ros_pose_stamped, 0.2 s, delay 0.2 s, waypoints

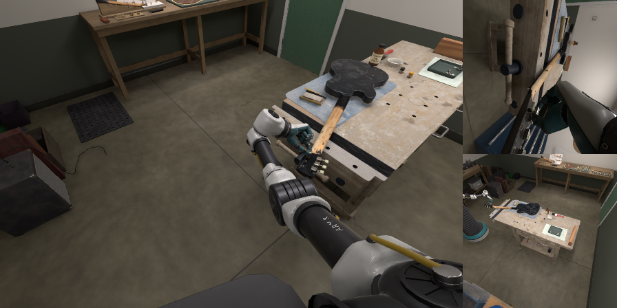R 504 -473 71, -64 -49 -59, 67 -73 -12, 6, tips 15 33 124, 15 62 125, 7 44 63, -10 43 56, -22 42 50. Base. Head -18 48. Camera 68 -27 662, 64 -20 -74, -31 -95 0
pose: {position: {x: 0.5038, y: -0.4729, z: 0.0705}, orientation: {x: 0.821, y: 0.350, z: -0.437, w: 0.113}}
gripper: {position: 0.0060}
thumb: {thumb_x: 0.0149, thumb_y: 0.0325, thumb_z: 0.1238}
index: {index_x: 0.0153, index_y: 0.0624, index_z: 0.1251}
middle: {middle_x: 0.0069, middle_y: 0.0445, middle_z: 0.0628}
ring: {ring_x: -0.0098, ring_y: 0.0426, ring_z: 0.0556}
little: {little_x: -0.0219, little_y: 0.0419, little_z: 0.0504}
base: {forward: 0.0000, left: 0.0000, turn_left: 0.000}
head: {pan: -0.312, tilt: 0.836}

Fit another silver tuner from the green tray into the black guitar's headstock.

pose: {position: {x: 0.5035, y: -0.4713, z: 0.0665}, orientation: {x: 0.822, y: 0.351, z: -0.434, w: 0.110}}
gripper: {position: 0.0000}
thumb: {thumb_x: 0.0166, thumb_y: 0.0474, thumb_z: 0.1190}
index: {index_x: 0.0179, index_y: 0.0480, index_z: 0.1201}
middle: {middle_x: 0.0068, middle_y: 0.0440, middle_z: 0.0635}
ring: {ring_x: -0.0099, ring_y: 0.0428, ring_z: 0.0554}
little: {little_x: -0.0215, little_y: 0.0419, little_z: 0.0504}
base: {forward: 0.0000, left: 0.0003, turn_left: 0.000}
